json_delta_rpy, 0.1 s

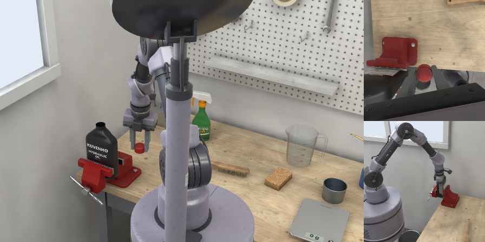R 375 -326 195, 7 -7 -99, -96 -28 -5, 38. Camera -468 996 1228, 39 -77 -51, -88 -47 3

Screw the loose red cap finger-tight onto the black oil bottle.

{"arm": {"position": {"x": 6.5, "y": 10.5, "z": 19.4}, "rotation": {"roll": -0.9, "pitch": -1.1, "yaw": 0.6}, "grip": 0.26}}
